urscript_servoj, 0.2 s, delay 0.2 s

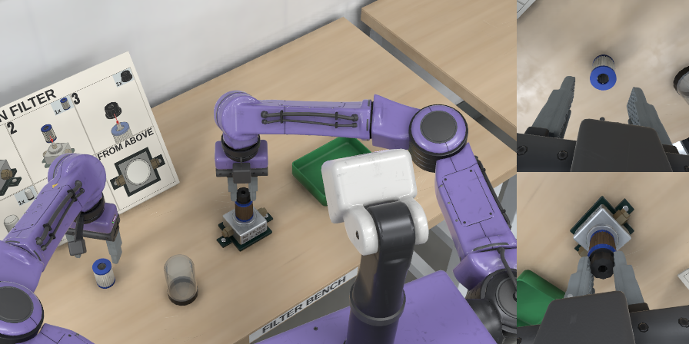R joints 107 15 75 75 -40 -102 -69, 555 -30 117, 1 0 -100, 38 92 0, 26. L joints 125 43 47 91 -39 -88 26, 551 265 96, 0 0 -100, -57 -82 0, 62. Torso joints 656. Base. Camera -369 321 1300, 61 -25 -75, -40 -92 -2
servoj([1.8712, 0.2561, 1.3056, 1.3046, -0.6993, -1.7765, -1.2032]) # right
rq_move(185) # right
servoj([2.1809, 0.7507, 0.8256, 1.5846, -0.6776, -1.5383, 0.4506]) # left
rq_move(87) # left
set_torso([0.656])
set_base([0.000, 0.000, 0.0000])

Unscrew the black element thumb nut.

servoj([1.7618, 0.2662, 1.4775, 1.2941, -0.7573, -1.9297, -1.9988]) # right
rq_move(255) # right
servoj([2.1908, 0.7544, 0.8260, 1.5879, -0.6709, -1.5473, 0.4535]) # left
set_torso([0.652])
set_base([0.000, 0.000, -0.0002])
